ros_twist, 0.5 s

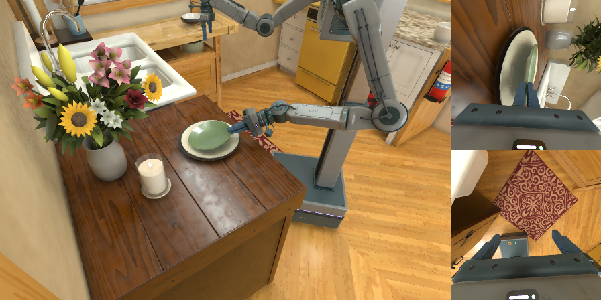R 725 -239 1084, 0 0 -100, 0 -100 0, 110. L 439 468 968, 88 24 -40, 39 10 92, 4. Camera 277 1290 1646, 16 -71 -68, -98 -22 -1

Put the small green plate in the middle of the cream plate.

right_twist: {linear: {x: 0.000, y: 0.000, z: 0.000}, angular: {x: 0.00, y: 0.00, z: 0.00}}
right_gripper: {position: 0.110}
left_twist: {linear: {x: 0.000, y: -0.001, z: -0.013}, angular: {x: -0.01, y: 0.02, z: 0.00}}
left_gripper: {position: 0.000}
